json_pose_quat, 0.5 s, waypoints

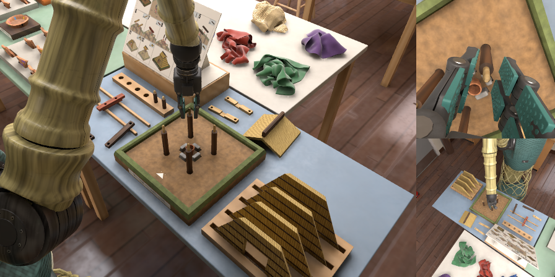R 647 -322 125, 1 0 -100, 26 -97 0, 28. Base. Camera -172 -583 877, 68 16 -72, 24 -97 0
{"arm": {"position": [0.647, -0.322, 0.125], "rotation": [0.000, 0.992, 0.130, 0.005], "gripper": 0.028}, "base": [0.000, 0.000, 0.000]}

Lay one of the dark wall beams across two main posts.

{"arm": {"position": [0.638, -0.240, 0.153], "rotation": [0.000, 0.976, 0.220, 0.004], "gripper": 0.038}}
